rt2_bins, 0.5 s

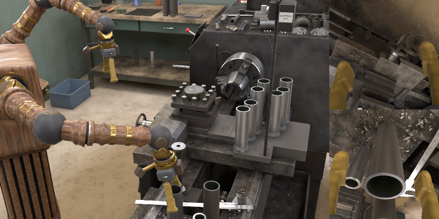R 430 -668 162, 15 -9 -98, 52 85 0, 100. L 429 -41 340, 0 0 -100, 0 100 0, 100. Camera 58 -1534 934, 34 83 -45, 92 -40 -4

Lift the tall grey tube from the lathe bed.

0 128 128 128 128 128 128 136 128 128 128 128 128 128 0
